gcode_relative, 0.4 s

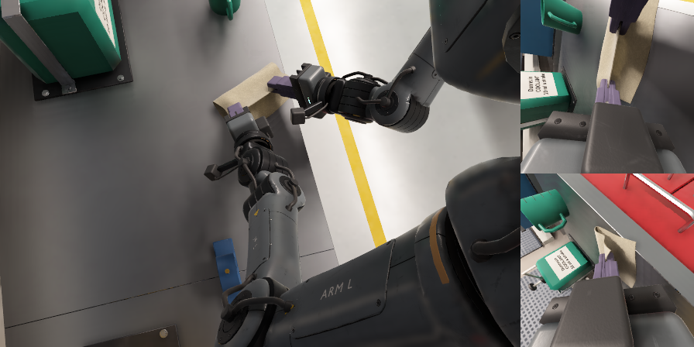R 198 -137 35, 71 -41 -57, -38 46 -81, 2. L 278 -72 35, 28 -77 -57, -38 46 -80, 2. Base. Camera 228 302 875, -1 -28 -96, -100 -4 2

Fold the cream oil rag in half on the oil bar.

T1 G91 G1 X-6.9 Y8.4 Z-7.5 A-1.3 B-1.0 C0.7 S4.4
T2 G91 G1 X-7.2 Y9.3 Z-8.1 A-1.3 B-1.3 C0.7 S5.3
